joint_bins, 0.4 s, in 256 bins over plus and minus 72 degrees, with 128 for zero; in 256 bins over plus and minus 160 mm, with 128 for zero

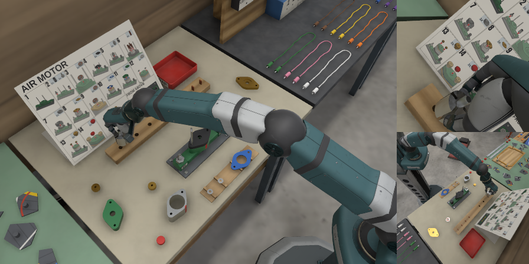R joints 30 59 52 31 0, 738 -372 97, 2 -1 -100, 87 -50 2, 21, tips 15 21 124, 16 70 126, 6 44 63. Torso joints 630. Base. Camera 514 238 964, -2 -58 -82, -100 3 0

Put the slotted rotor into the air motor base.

134 101 166 116 128 16 128 128 128 128 128 128 128 128 128 128 128 128 128
